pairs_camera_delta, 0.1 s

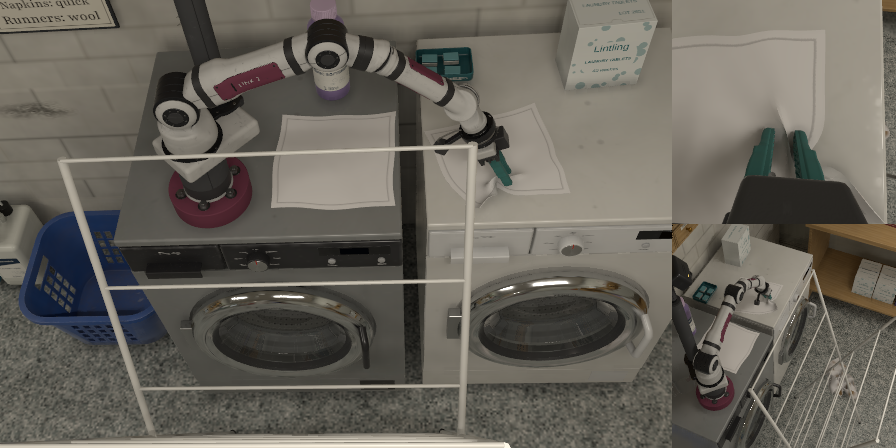R 351 -101 1545, 50 50 71, -5 83 -56, 18. Camera 2106, -8 -57 -82

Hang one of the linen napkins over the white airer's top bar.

position x=-1 y=+3 z=+3 rotation rx=-0.1 ry=-0.2 rz=+0.1 grip=-8
